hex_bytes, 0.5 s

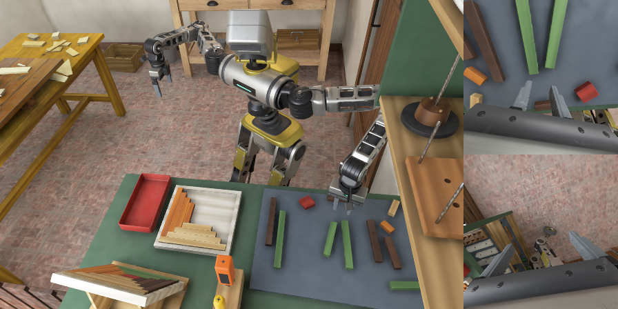R -393 874 1299, 0 100 0, 27 0 96, 110. L 303 978 644, 0 100 0, -88 0 47, 36. Base. Camera 1049, -6 72 69, 100 8 0

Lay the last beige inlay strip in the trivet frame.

80080080080080080000050636D80D7F68108C1ACB800800800
